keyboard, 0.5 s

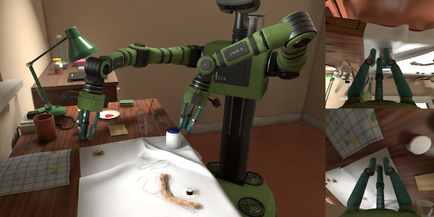R -260 397 758, -20 95 -26, -39 16 91, 21. L 79 396 821, -32 94 -12, 74 17 -65, 22. Camera 1202, 0 37 93, 100 0 0

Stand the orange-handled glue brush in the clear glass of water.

R> d22 r78 w57 z49 L> d66 r77 s3 z48
